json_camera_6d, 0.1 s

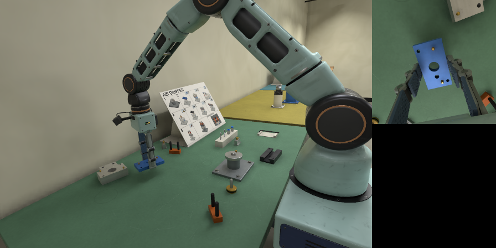R -138 132 741, 9 95 30, -53 -21 82, 53. Base. Camera 400, -8 -95 -30
{"arm": {"position": [-0.138, 0.132, 0.741], "rotation": [-0.841, 0.229, -0.490, -0.534, -0.207, 0.820], "gripper": 0.053}, "base": [0.000, 0.000, 0.000]}

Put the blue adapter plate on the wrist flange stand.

{"arm": {"position": [-0.115, 0.109, 0.734], "rotation": [-0.821, 0.237, -0.519, -0.564, -0.199, 0.801], "gripper": 0.044}, "base": [0.000, 0.000, 0.000]}
